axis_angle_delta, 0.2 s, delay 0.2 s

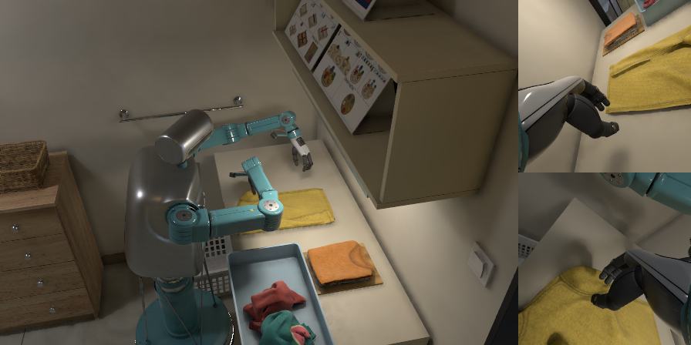R 402 188 79, 0 -1 -100, 35 94 -1, 33, tips 15 23 124, 21 71 125, 4 71 125. L 624 260 117, 0 0 -100, -51 86 0, 37, tips 15 -21 124, 21 -73 126, 4 -73 125. Base. Camera 183 -1419 1378, 12 79 -60, 99 -17 -3

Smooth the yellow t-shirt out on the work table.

right position: 1.6 5.3 -0.5; rotation: 0.06 -0.04 1.00 9.3; gripper: 3.6; thumb: 0.0 -0.2 0.0; index: 0.0 0.1 0.0; middle: 0.0 0.1 0.0
left position: 0.0 0.0 0.0; gripper: 3.7; thumb: 0.0 0.0 0.0; index: 0.0 0.0 0.0; middle: 0.0 0.0 0.0
